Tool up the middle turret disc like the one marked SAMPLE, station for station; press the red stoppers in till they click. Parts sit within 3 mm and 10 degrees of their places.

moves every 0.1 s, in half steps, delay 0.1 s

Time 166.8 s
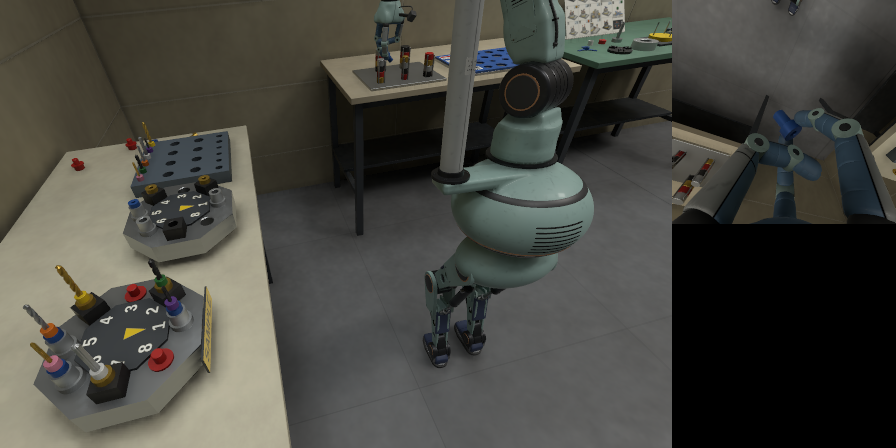C539 R535579561500600500401500483029t500529602i520510646m487510646e588491496

B504515541
B503513535
B503510529
B502508522
B502505514
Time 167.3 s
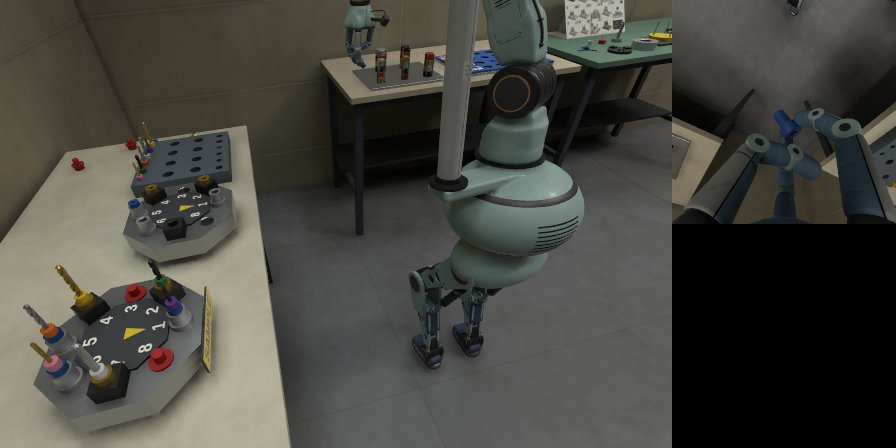C539 R514579549500600500405500468029t500529602i520510646m487510646e576491492

B501503508
B501501504
B505499507
B510498515
B516497524
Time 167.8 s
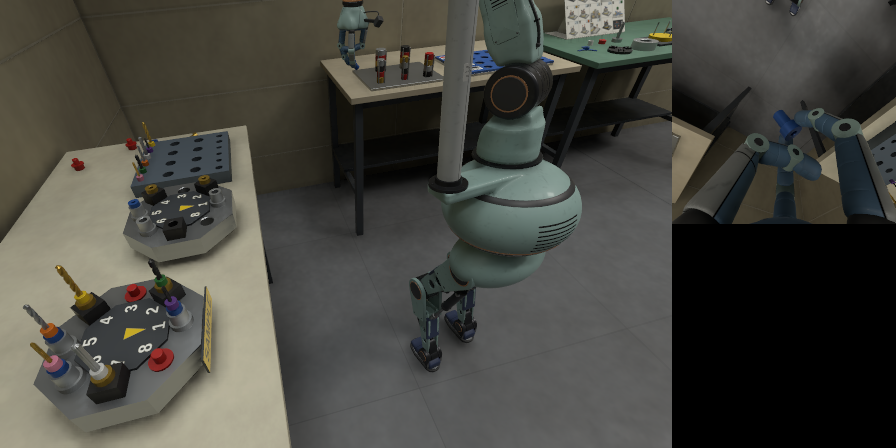C539 R509578546500600500406500465029t500529603i520510646m487510646e573491492

B522497532
B527497540
B532496547
B536495554
B540495560
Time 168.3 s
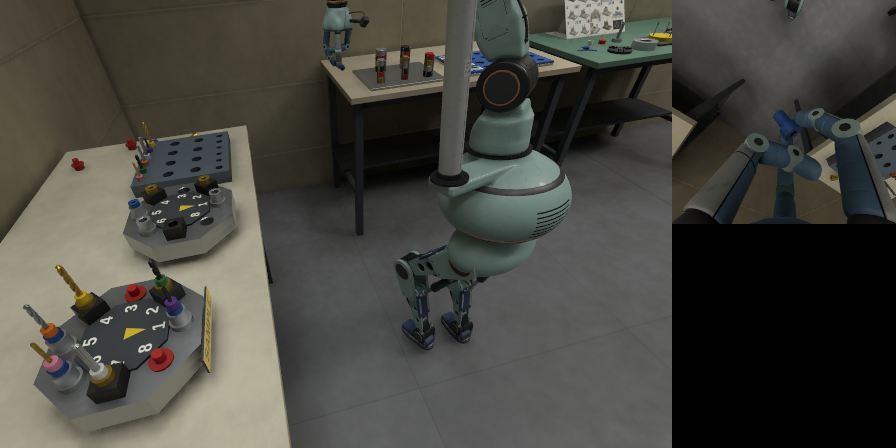C539 R499579546500600500411500455029t500529602i520510646m487510646e567491501

B544495565
B547495570
B550495574
B553495578
B554495581
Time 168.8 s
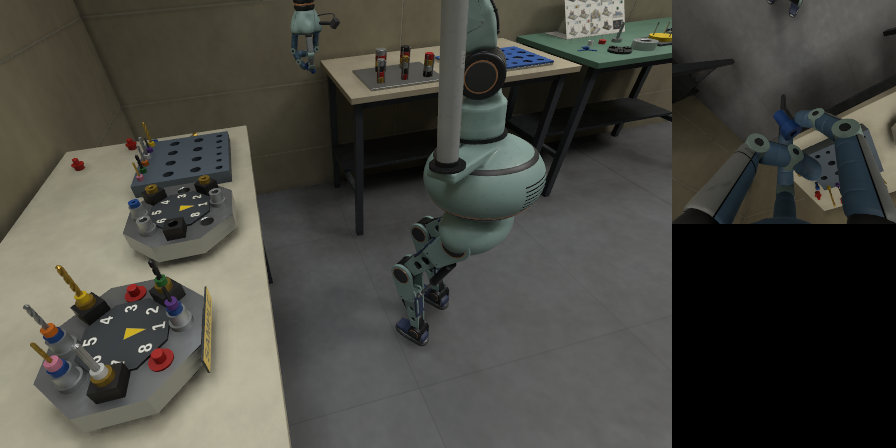C539 R472579542500600500426500433029t500529602i520510646m487510646e552491515

B555495582
B556494583
B556494583
B555495582
B554495580
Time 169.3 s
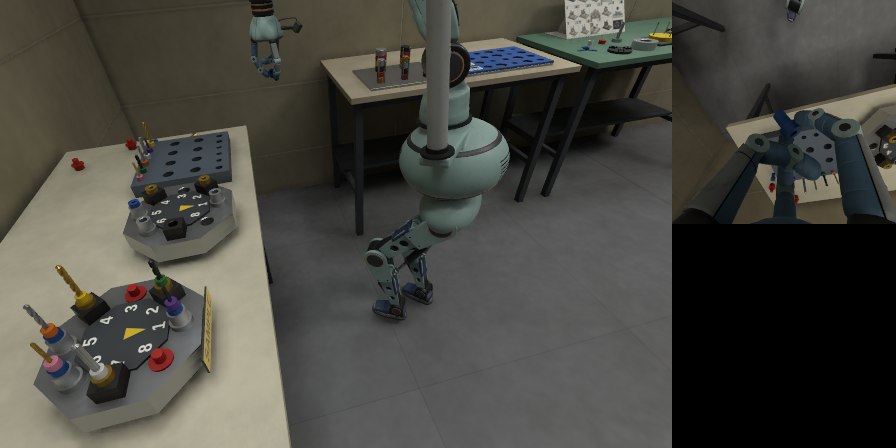C539 R445579527500600500450500413029t500529603i520510646m487510646e529491526

B553495579
B550495575
B547495571
B544495566
B541495560
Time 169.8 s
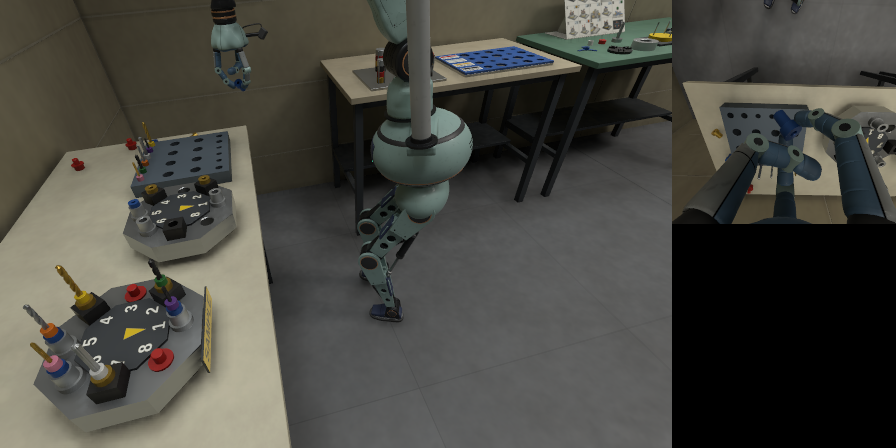C539 R425579507500600500477500403029t500529602i520510646m487510646e505491530

B537495554
B531496547
B527496541
B522497533
B517498525
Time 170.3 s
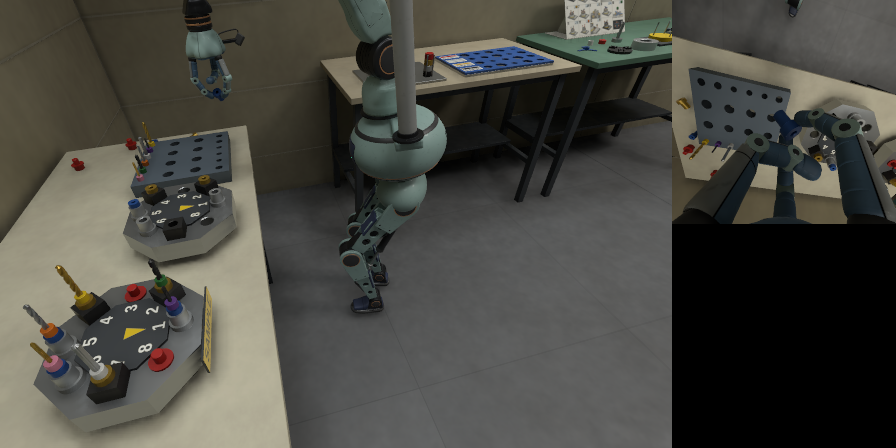C539 R414579490500600500497500400029t500529602i520510646m487510646e489491528

B511498517
B505499508
hold
hold
hold
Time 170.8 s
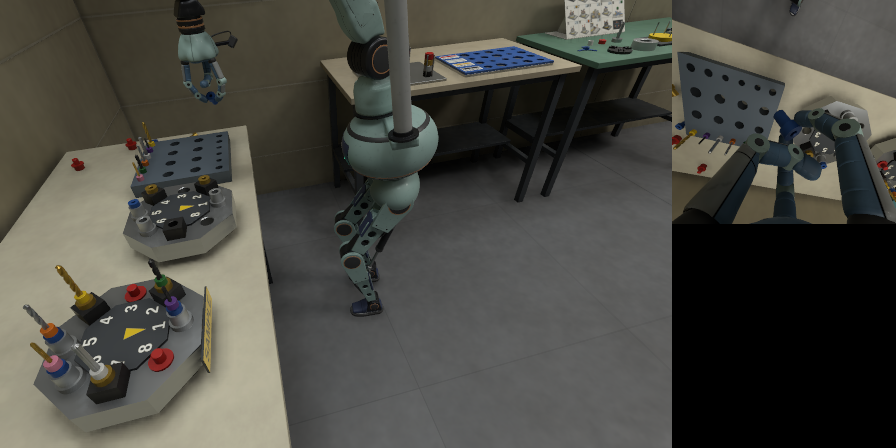C539 R412579485500600500502500400029t500529602i520510646m487510646e485491527

hold
B501500500
B508499501
B521497503
B535495505
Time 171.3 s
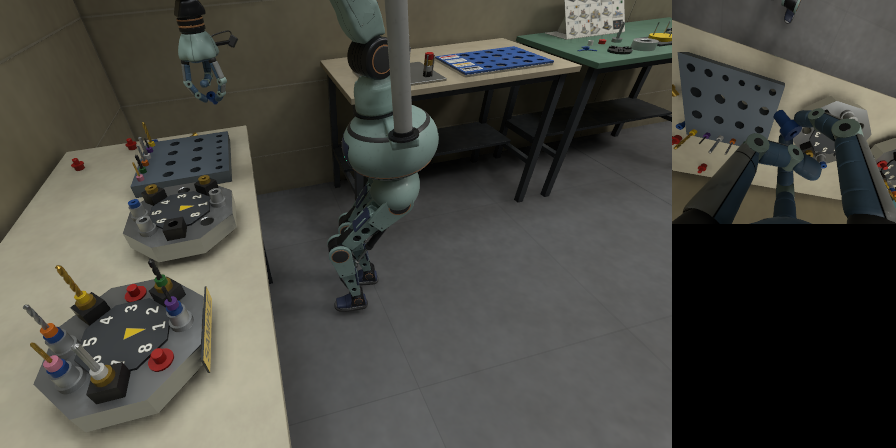C539 R412578485500600500502500400029t500529603i520510646m487510646e484491527

B547494506
B555493507
B559492508
B560492509
B557493508
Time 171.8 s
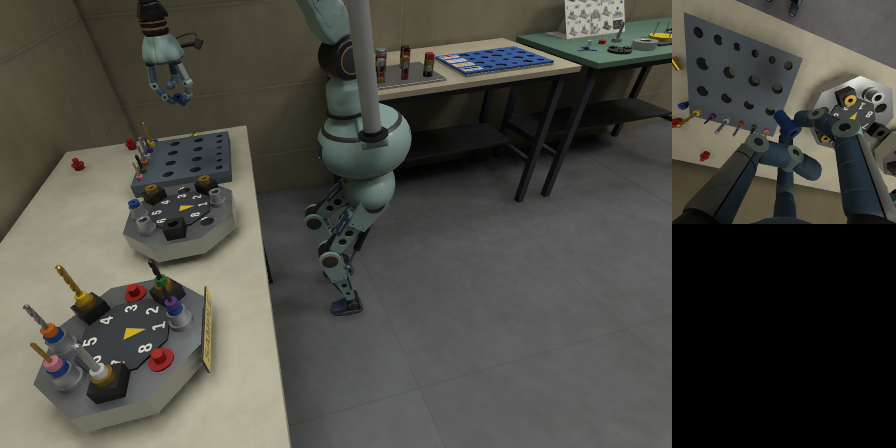C539 R388579485500600500505500400029t500529602i520510646m487510646e459491529

B551493507
B541495506
B529496504
B516498502
hold
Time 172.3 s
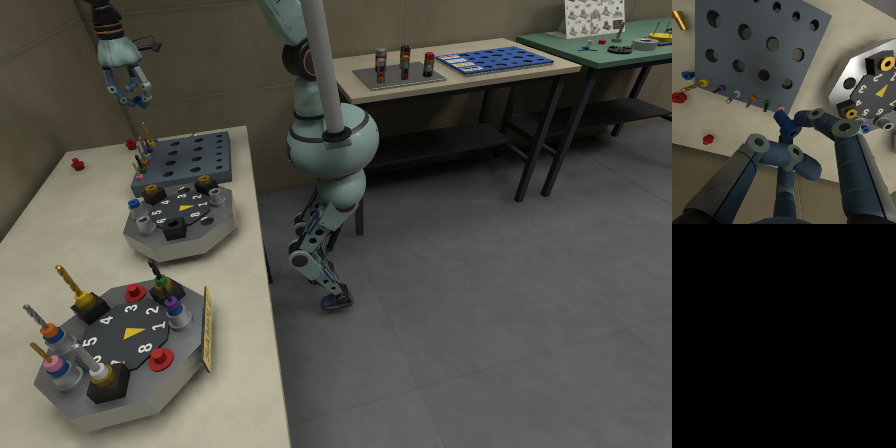C539 R363579484500600500507500400029t500529602i520510646m487510646e434491530

hold
hold
hold
hold
hold
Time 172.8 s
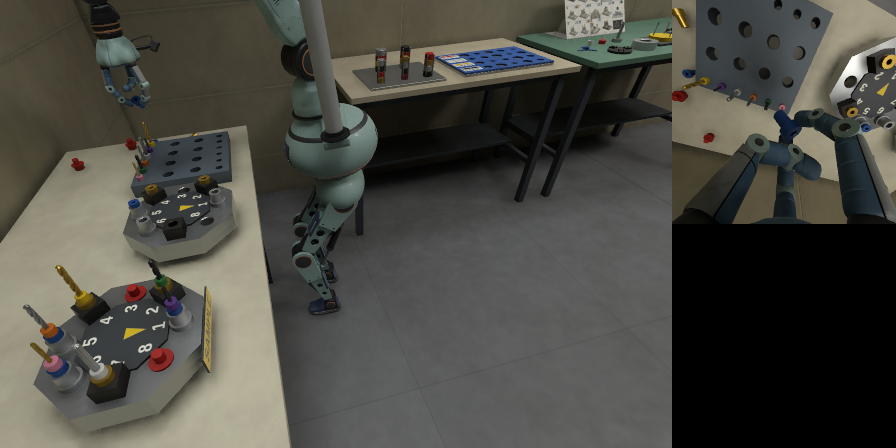C539 R363578484500600500507500400029t500529603i520510646m487510646e433491530

hold
R504488486
R508480468496500500500
R516494441488502501500
R524514421482504501500
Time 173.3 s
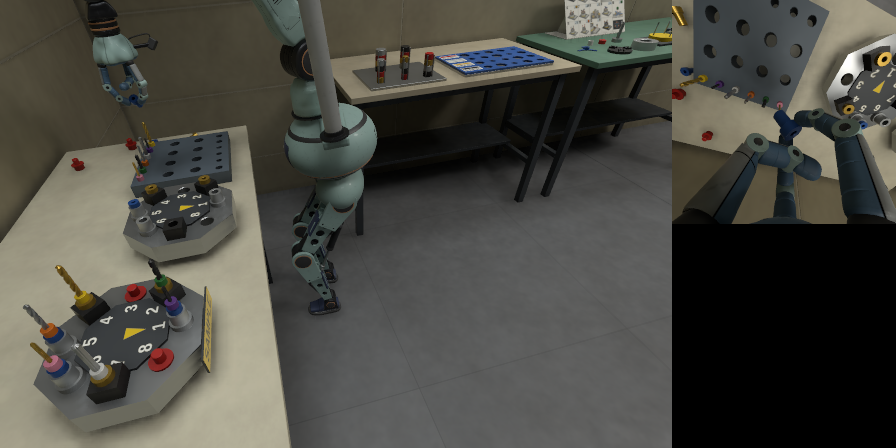C539 R363576481500600499507499400029t500529602i520510646m487510646e433491529

R527528409478504501500
R526534411475504502500
R525536412471504500500
R525538412470504499500
R523538412467504500500
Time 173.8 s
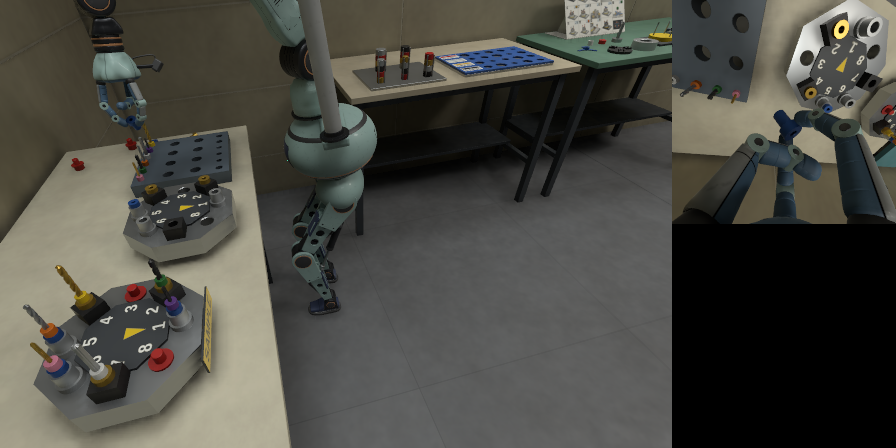C539 R370583457499598479504479402029t500529602i520510646m487510646e433493524

R525540412467504500500
R525542412469504501500
R524542414469504501500
R524544414470504499500
R522544415474504499500
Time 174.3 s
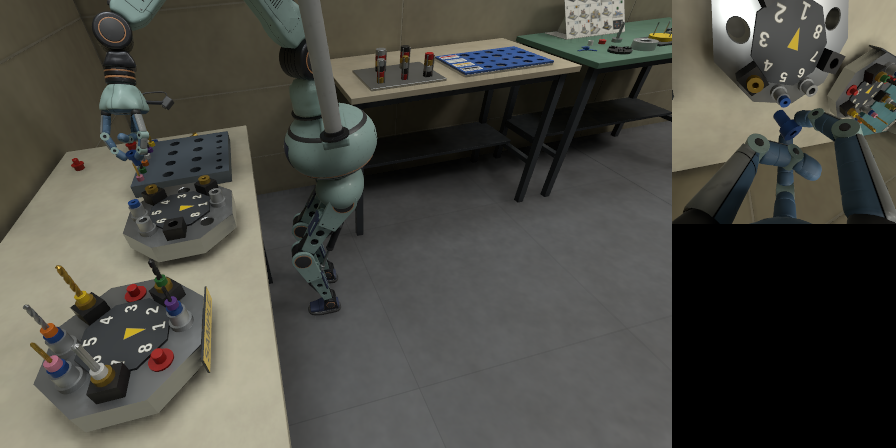C539 R377594433497588453500453412029t500529602i520510646m487510646e431496518

R524548416476504500500
R521550422480502500500
R517546440487502500500
R510538460
R504526482496500500500
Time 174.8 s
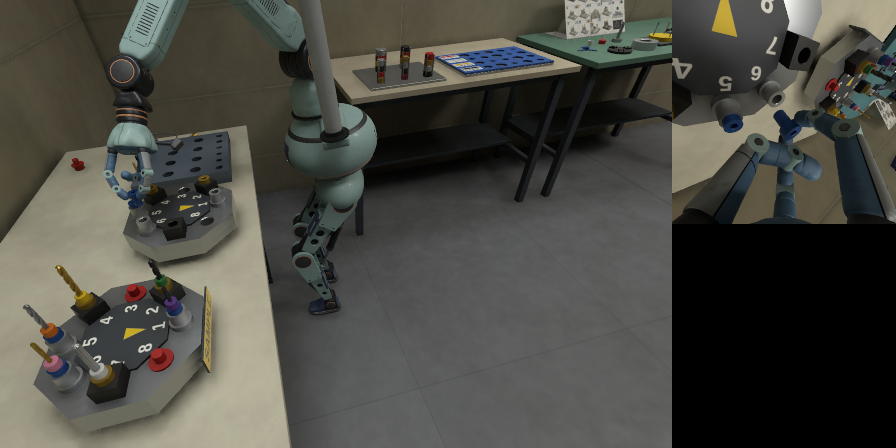C539 R382607411497578438498438422029t500529603i520510646m487510646e426504506

R500514496
R500506500
R500502500
hold
hold
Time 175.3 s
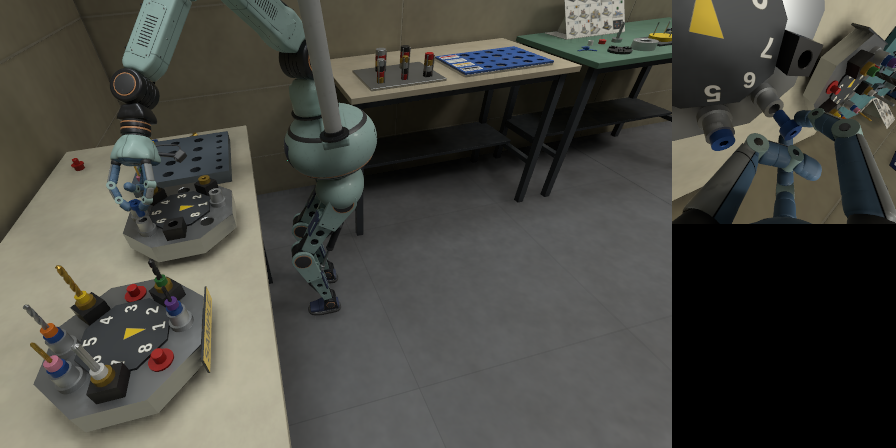C539 R383611409497577436498436423029t500529602i520510646m487510646e425507503

R500506500
R498512499
R498518499
R498520499
R500526500
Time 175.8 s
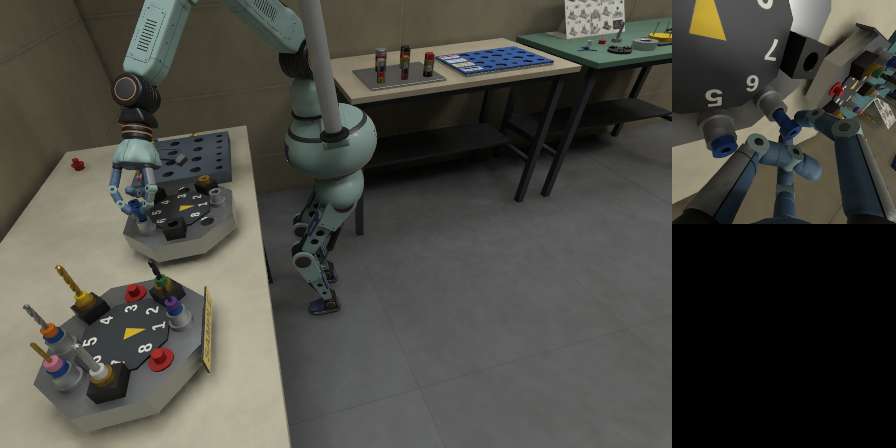C539 R383613409497577436498436423029t500529602i520510646m487510646e424508502

R500530500
R500520500
hold
hold
hold
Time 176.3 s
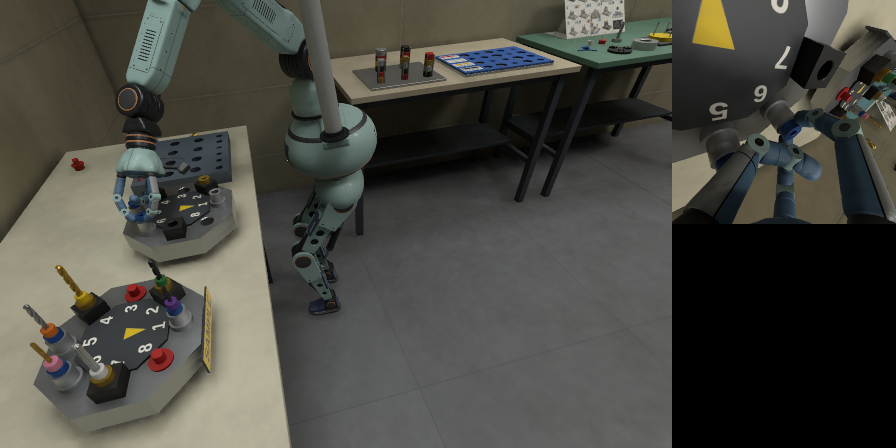C539 R383618409497577436498436423029t500529603i520510646m487510646e423510500

Ri508505500m491505499
Ri510506499m492505498
Rm492505498
Ri504503500m491504500
Ri498500501m494501502
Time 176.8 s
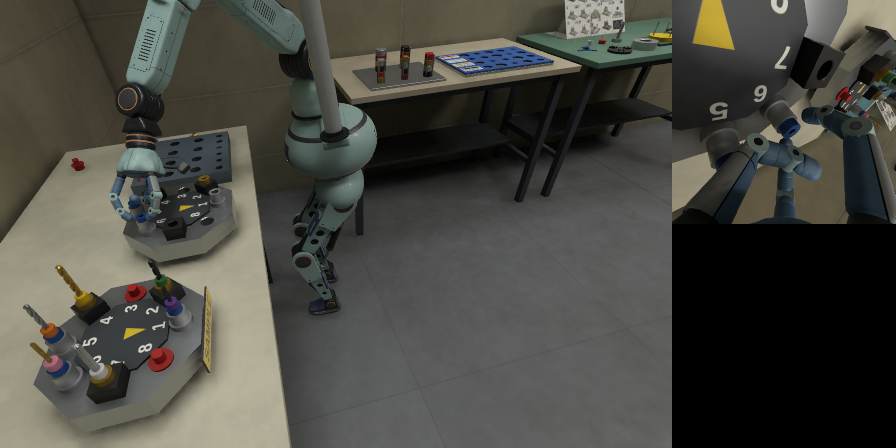C539 R383618409497577436498436423041t500529603i529515645m480514644e423510500

Ri496499501m497500502
Ri496498501
hold
hold
R500492500m500499500
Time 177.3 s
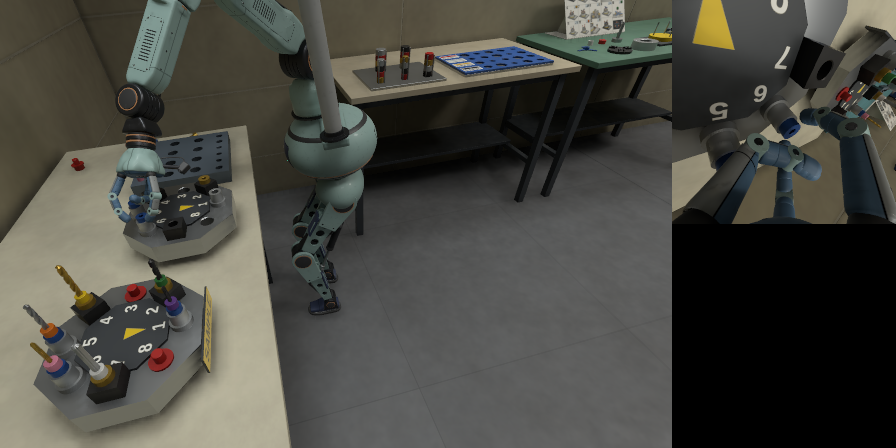C539 R383618409497577436498436423041t500529602i525514646m476515646e423510500

R500482500
R500472500
R500468500
R500464500
R500466500
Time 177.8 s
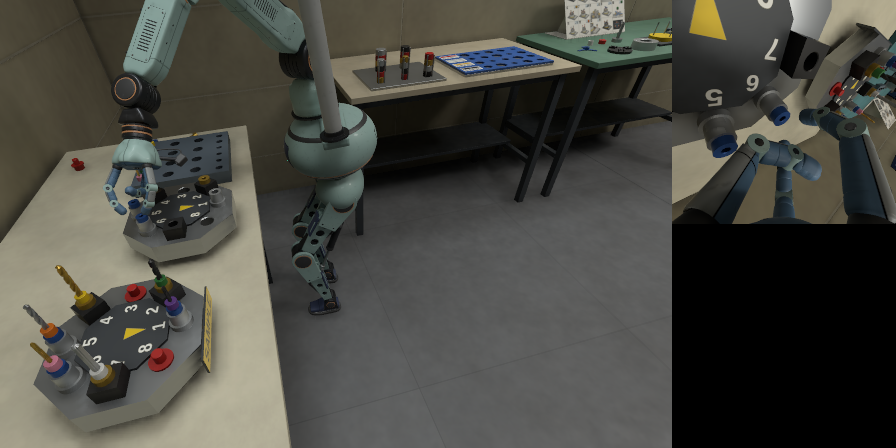C539 R383612409496577436498436423041t500529602i525514646m476514646e424508502

R500478500
hold
hold
hold
R493486521502500501500t500489518i496498500m503498500
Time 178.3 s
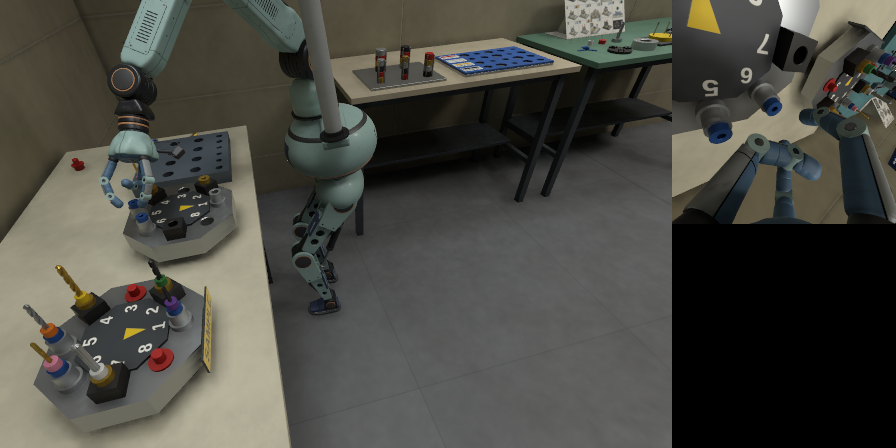C539 R383608409497577436498436423041t500529603i525514646m476514646e426506504

R483476545t500454541i501501500m498501500
R472476571504498500500t500444540m498501500
R465482590508496502500t500454525
R461488599510496502500t500477508
R460492600511496501500
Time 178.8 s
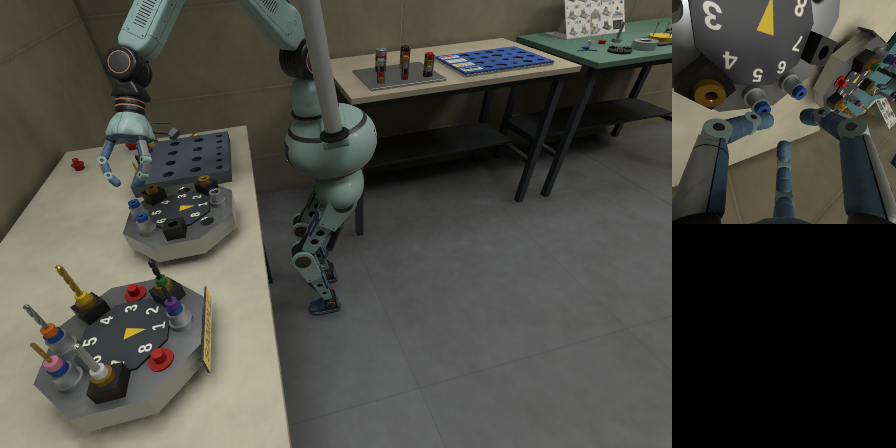C539 R376603426496579439500439421040t500475645i526515646m474515646e426501513

R460494600511496501500
R460496600513496501500t500499500
R461496599513494501500
R461496599514494502500
R460498600515494500500
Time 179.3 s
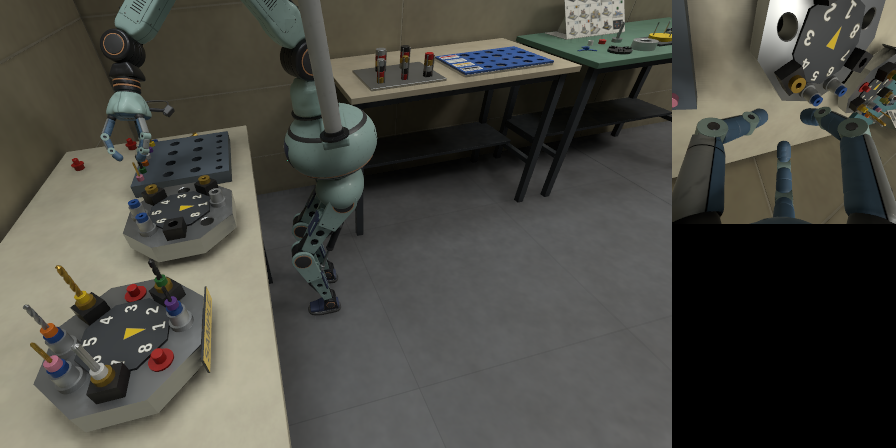C539 R366601453498585447504447415043t500470647i526515646m474515646e425497524

R460498600515494500500
R458498600515494500500
R459498598515494500500
R460498600515494500500
R460496600515494500500
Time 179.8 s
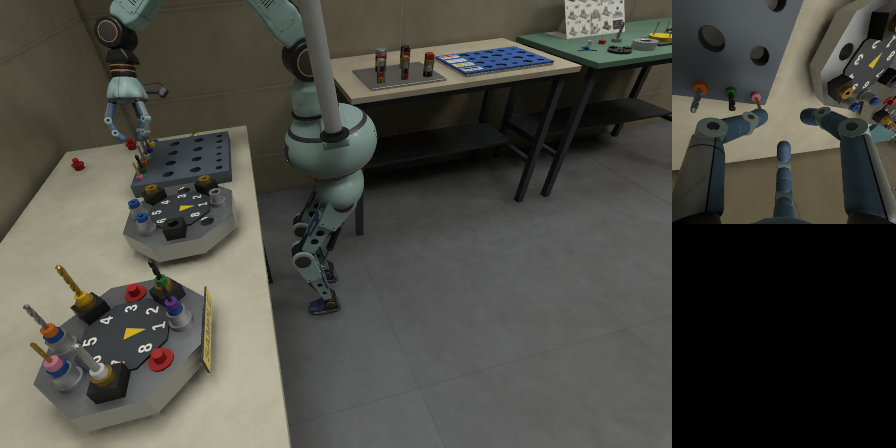C539 R356601477500590457508457410043t500470647i526515646m474515646e423496532

R460496600515494500500
R459498598515494500500
R458498600515494500500
R460498600514494502500
R460502600513494501500
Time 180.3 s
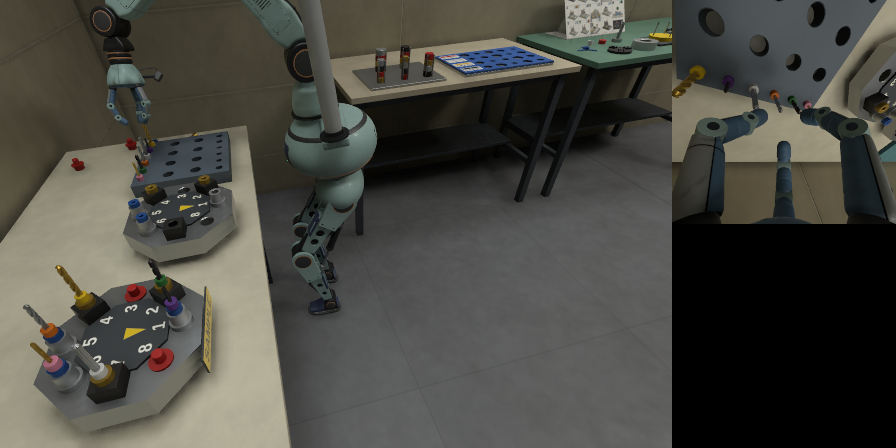C539 R344600508502595470514470406043t500470647i526515646m474515646e419497539

R459506598512494499500
R460516596512496499500
R461524594511496501500
R465540590509496500500
R467556580508498502500
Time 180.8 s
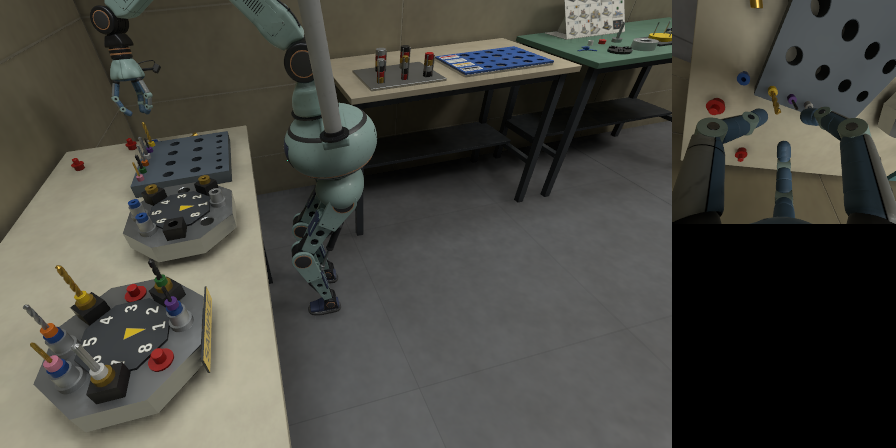C539 R334604534504598479519479404043t500470647i526515646m474515646e411503546

R472576564506498501500
R481586546
R490578526
R497562512
R498536504
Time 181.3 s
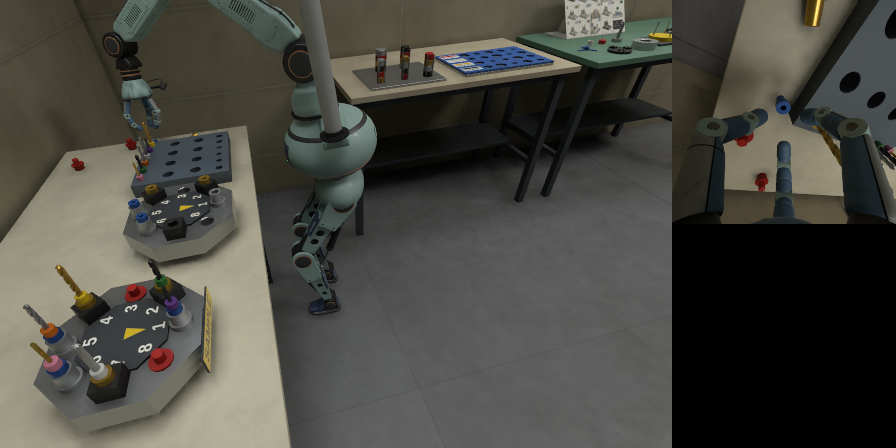C539 R329624548504598482520482404043t500470647i526515646m474515646e400514552

R500518500
R500506500
R500502500502500501500
hold
hold
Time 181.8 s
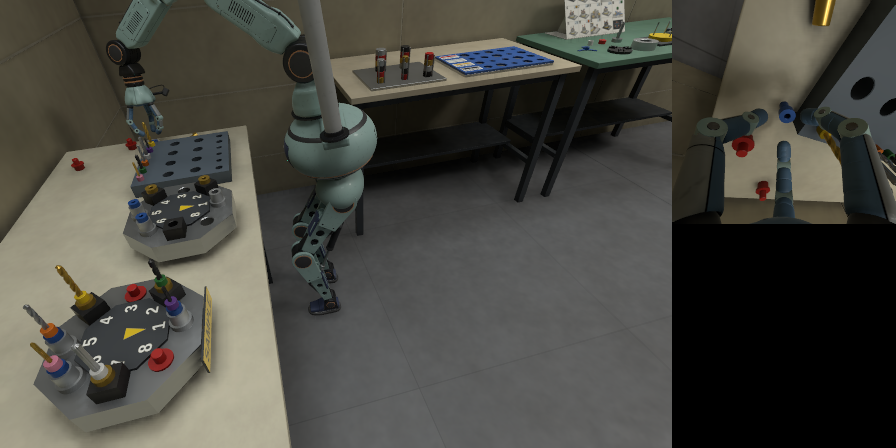C539 R329628548504598483520483404043t500470647i526515646m474515646e398516552

Rt500509500
Rt500516499
Rt500525491
Rt500530481
Rt500528478
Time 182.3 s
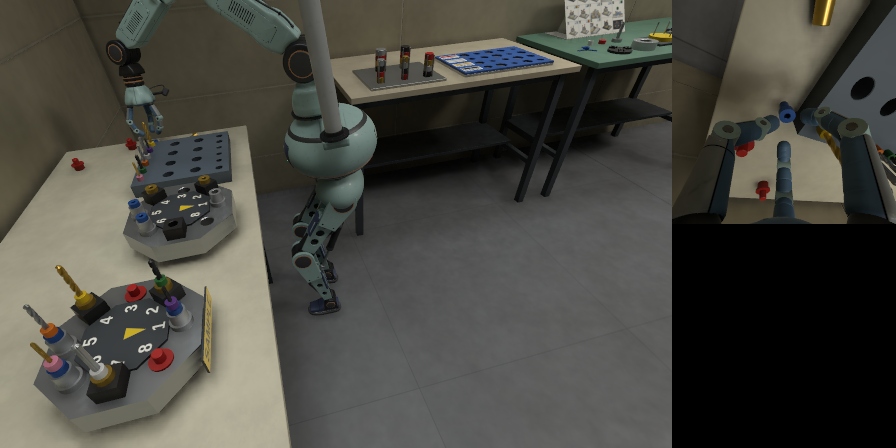C539 R329628548504599483520483404030t500490642i526515646m474515646e398516552

Rt500522481
Rt500517484
Rt500515486
Rt500512483
Rt500507487
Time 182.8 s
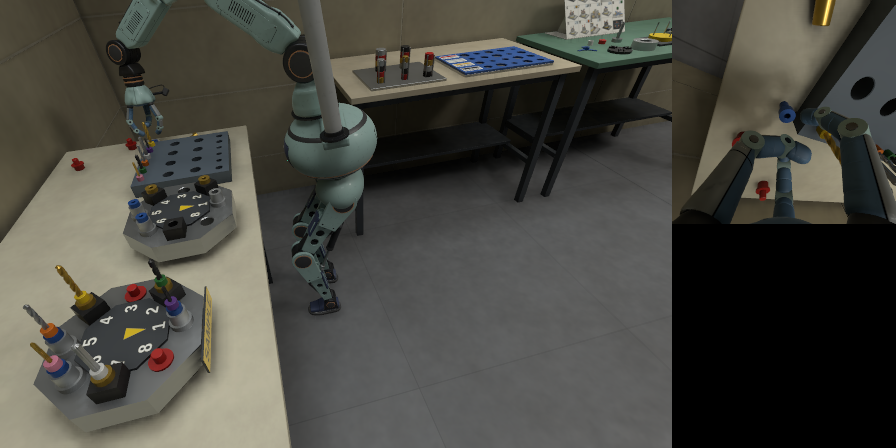C539 R329628548504599483520483404038t500522616i526515646m474515646e398516552

Rt500502493
Rt500500496
R500502500t500499496
R501512498t500500495
R502522496
R501530498t500500499
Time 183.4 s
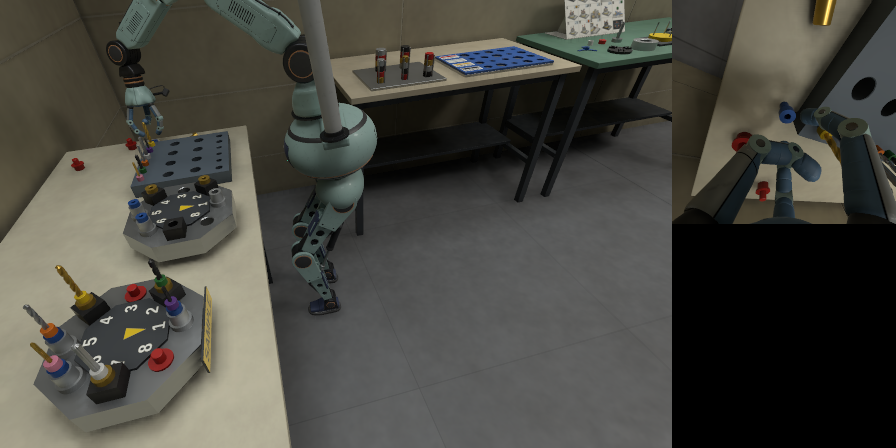C539 R329629548504599483520483404042t500528600i526515646m474515646e398516552

R500534500
R500528500
R500520500t500500501
R500512500
Rt500500502
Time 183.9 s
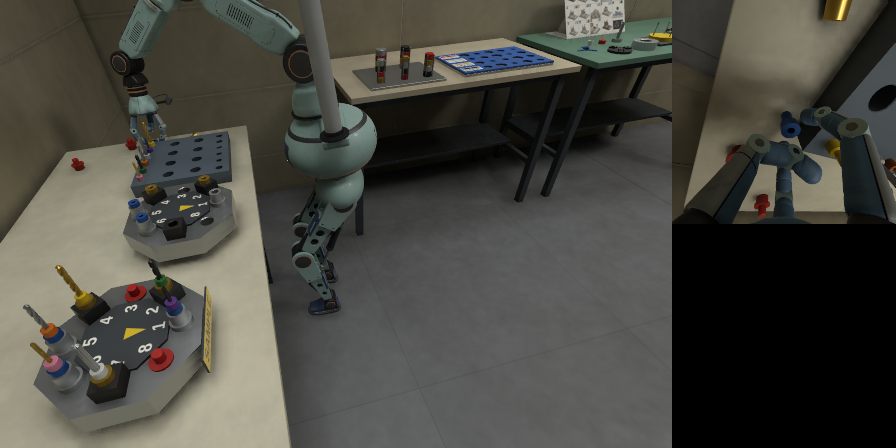C539 R329636548504599483520483404042t500528599i526515646m474515646e395520552

hold
Rt500500502
Ri491495500m509495500
hold
hold
hold
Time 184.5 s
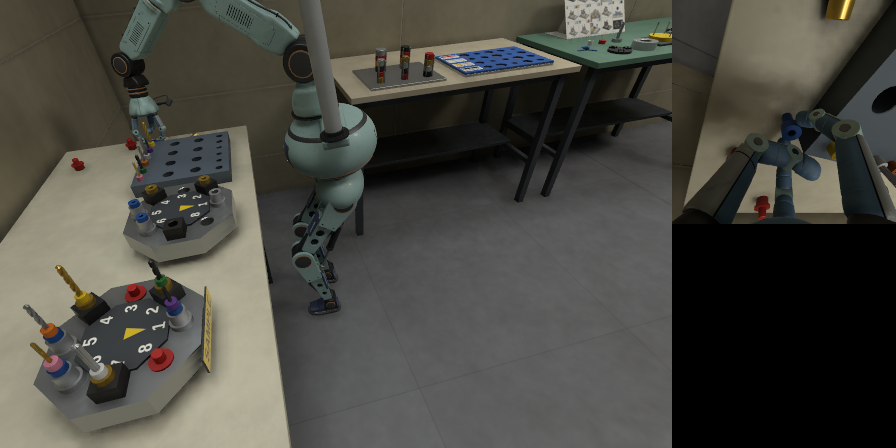C539 R329636548504599483520483404032t500528602i519511647m481511647e395520552

Ri497498500m503498500
Ri495497500m505498500
Ri493497499m506497499
Ri492497498m507498499
Ri491497497m508498498
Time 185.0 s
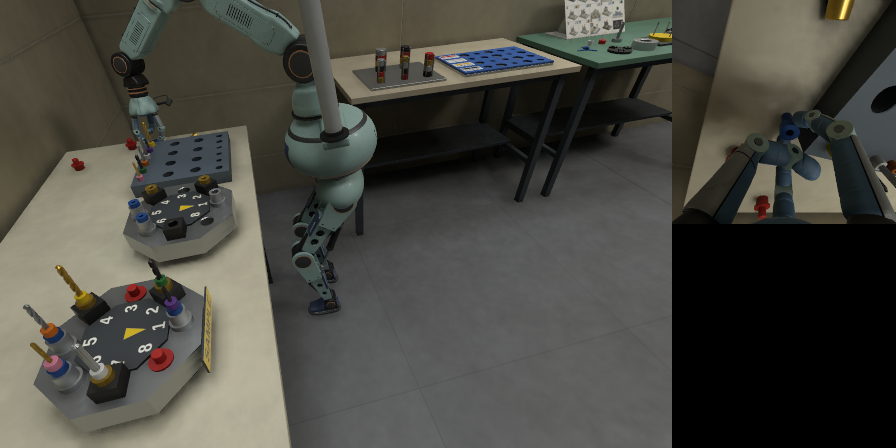C539 R329636548504599483520483404029t500528602i518509648m482509648e395520552

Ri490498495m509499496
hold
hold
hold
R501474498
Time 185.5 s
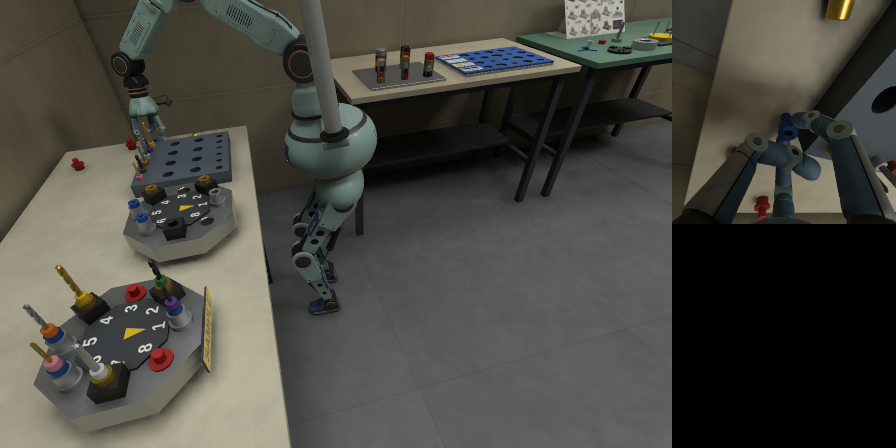C539 R329636548504599483520483404028t500528602i517508646m482509647e395520552

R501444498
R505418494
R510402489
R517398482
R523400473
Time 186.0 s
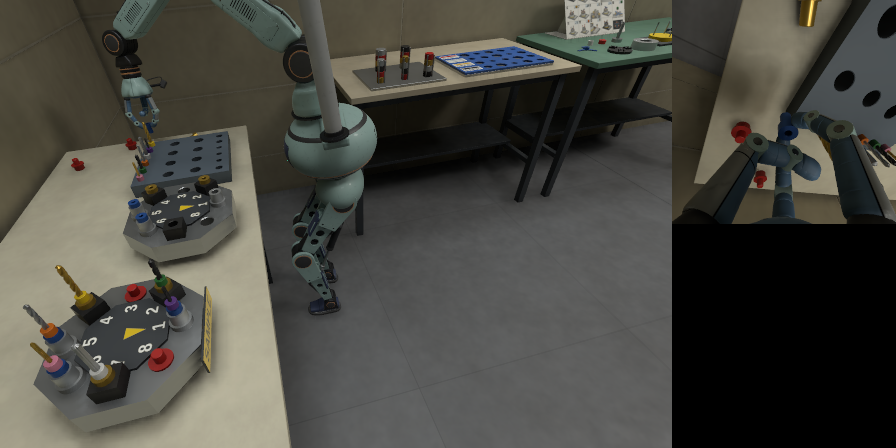C539 R330617546503599483520483404026t500528602i515508646m484509646e401512551

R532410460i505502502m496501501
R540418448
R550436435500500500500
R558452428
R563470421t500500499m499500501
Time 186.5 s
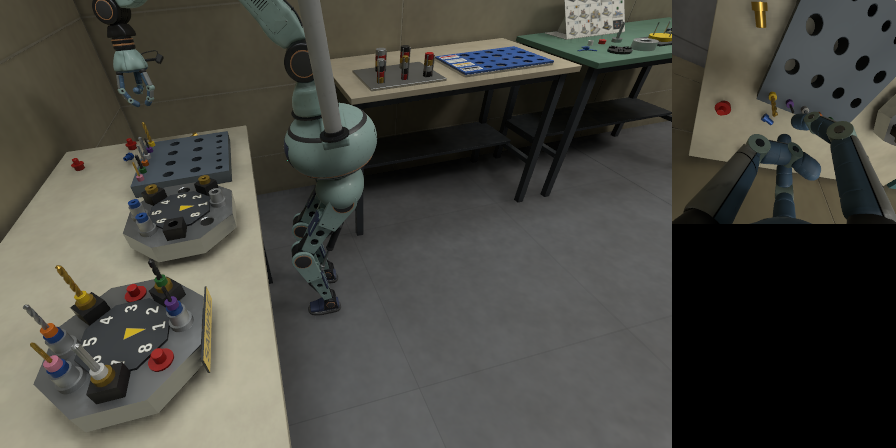C539 R341596532502599484520484403027t500528602i516510646m484509646e417498546

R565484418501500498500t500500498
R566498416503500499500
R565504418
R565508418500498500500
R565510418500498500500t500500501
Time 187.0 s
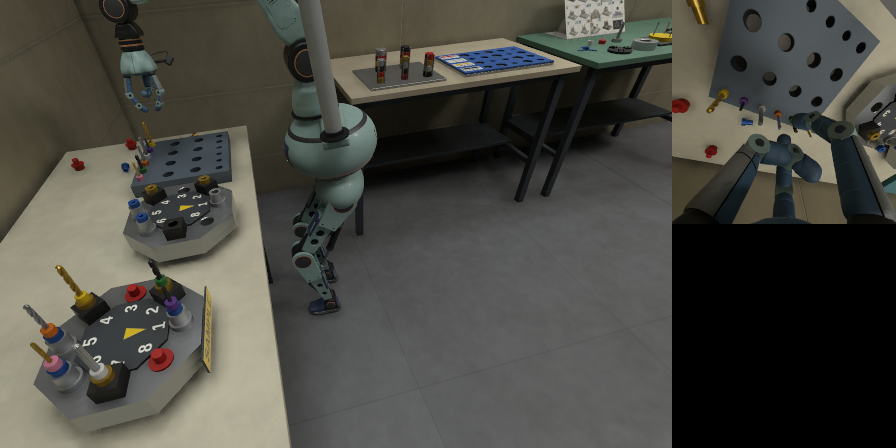C539 R359594510502599486520486403028t500528600i516510646m484509647e431491540

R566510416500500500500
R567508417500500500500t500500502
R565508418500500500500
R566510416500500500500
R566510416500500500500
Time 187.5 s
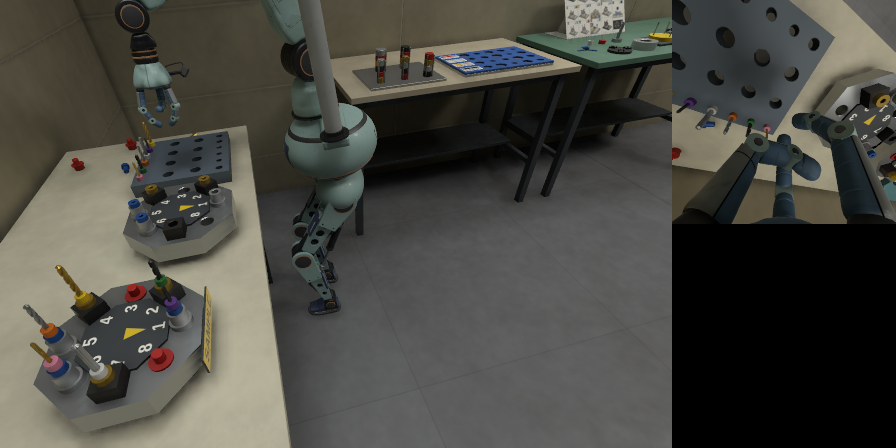C539 R376596487501599487521487403028t500528602i516510646m484509647e438488535

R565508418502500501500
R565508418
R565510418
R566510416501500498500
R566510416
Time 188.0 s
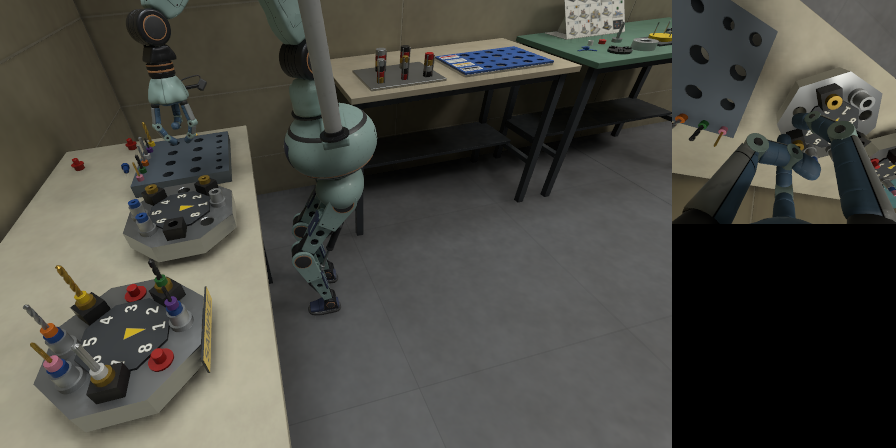C539 R394599464500599489521489403027t500528603i516510646m484509647e441488528

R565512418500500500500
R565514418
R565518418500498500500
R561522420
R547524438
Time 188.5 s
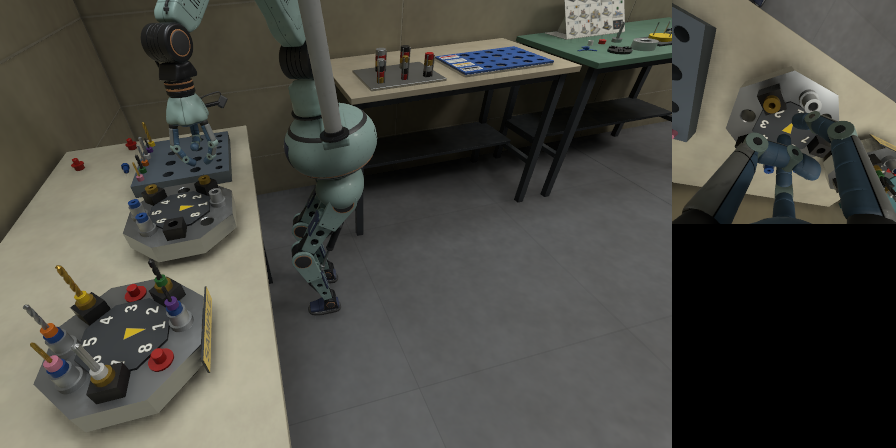C539 R412603442500600491521491403028t500528602i516510646m484509647e442492516

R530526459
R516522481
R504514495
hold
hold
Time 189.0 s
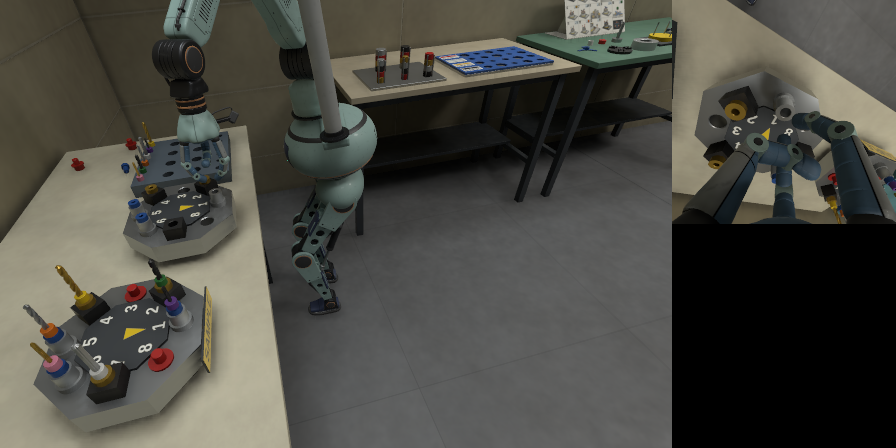C539 R418608434500600490521490403028t500528602i516510646m484509647e443496507

hold
hold
Ri510505500m490506500
hold
hold
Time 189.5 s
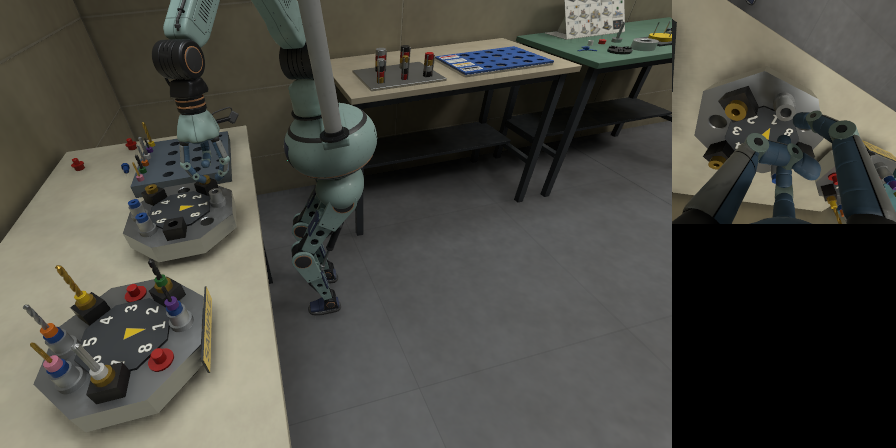C539 R418608434500599490521490403033t500528603i520512646m480512647e443495507

hold
hold
hold
hold
hold
hold
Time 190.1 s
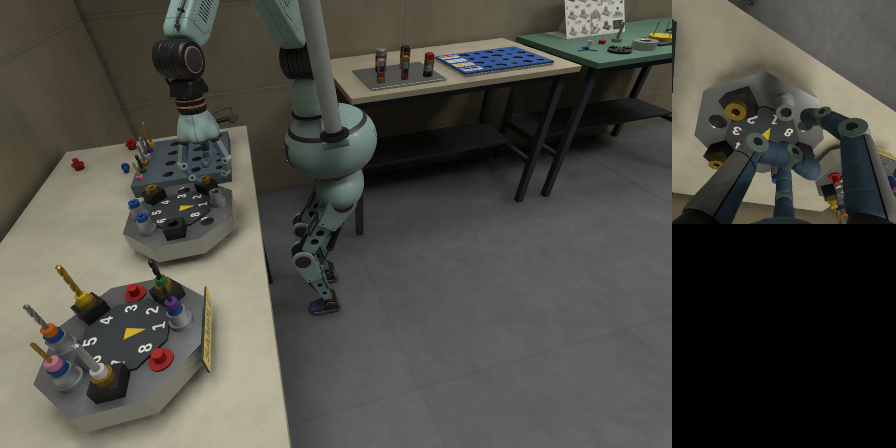C539 R418608434500599490521490403043t500528602i526515646m474515647e443495507

R483490514498500499500
R460480530496500498500
R438482548493498497500
R424492559491496496500
R415498564489496495500
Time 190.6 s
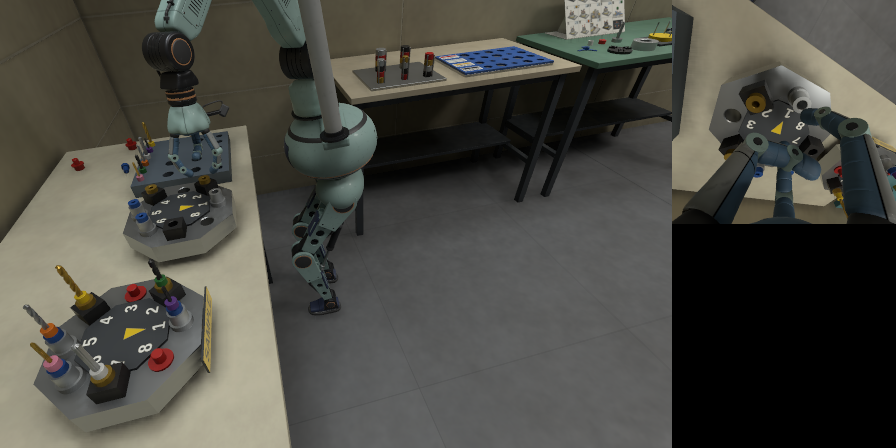C539 R410605440502599487522487403043t500528602i526515646m474515647e441494513

R414500566487494494500
R414502566485494493500
R414504566485494493500
R414506566483494494500
R414508566481494493500
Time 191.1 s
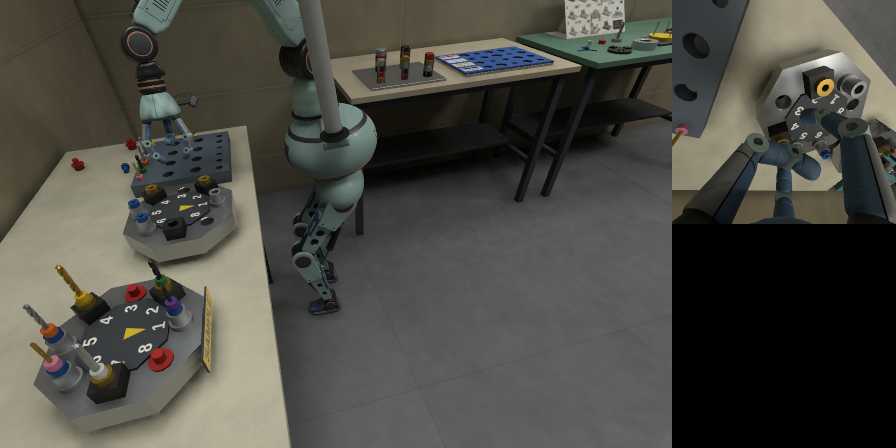C539 R387605457509596475525473407043t500528602i526515646m474515647e432493523

R414508566481494493500
R415508564483492494500
R414506566481492493500
R414506566481494493500
R414508566480494495500
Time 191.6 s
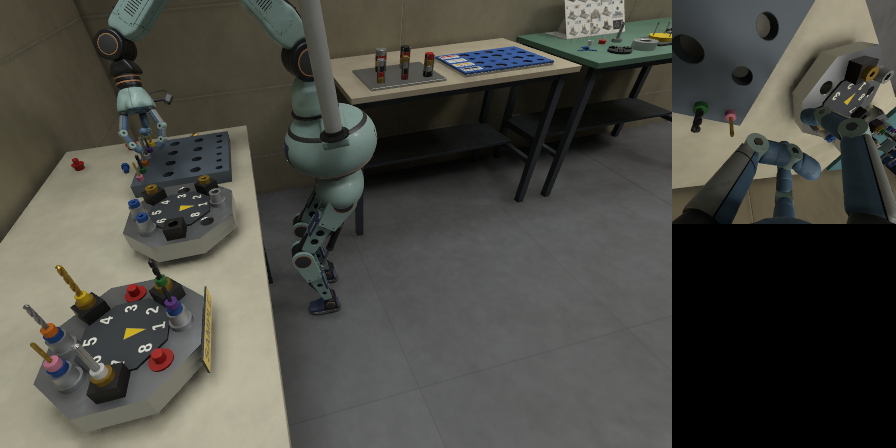C539 R364607475517589458528455415043t500528603i526515646m474515647e418500530

R414508566480494495500
R415510564483496494500
R414512566483496494500
R415518564484496497500
R416524562484496497500
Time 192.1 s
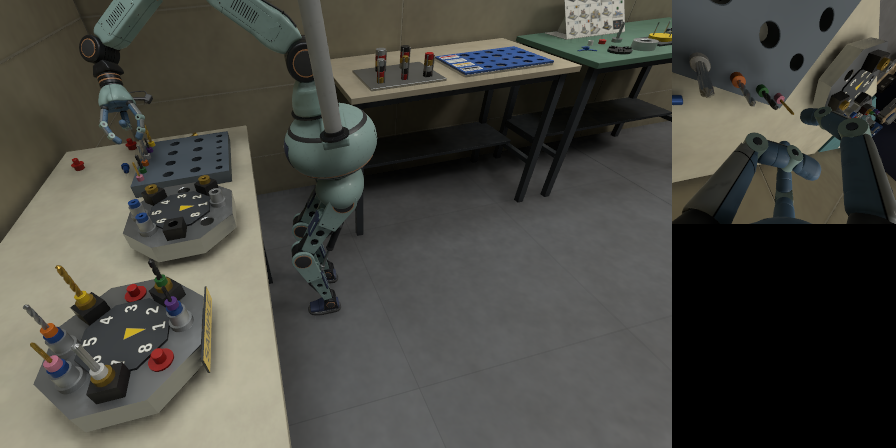C539 R341609493525580445529439426043t500528602i526515646m474515647e400514538

R419534561486496496500
R425546558488498497500
R436564547492498498500
R449576538494500499500
R468572522
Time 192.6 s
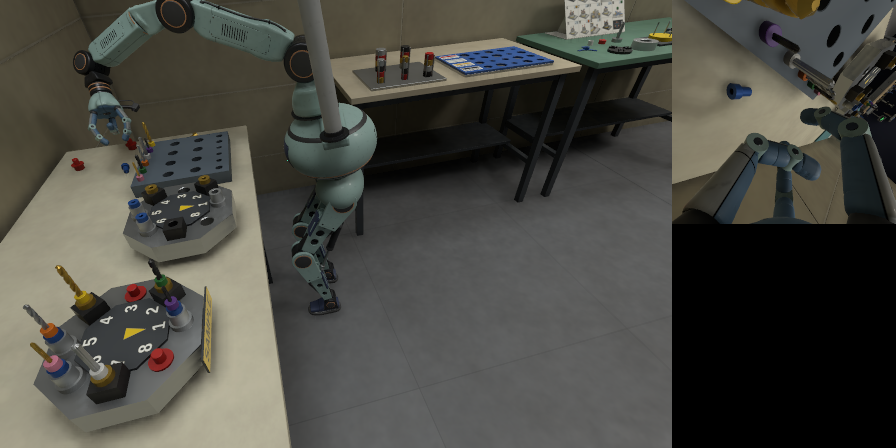C539 R321619509530572437530430435043t500528602i526515646m474515647e383541547

R484558510
R496536500
R498518499
R500508500
hold
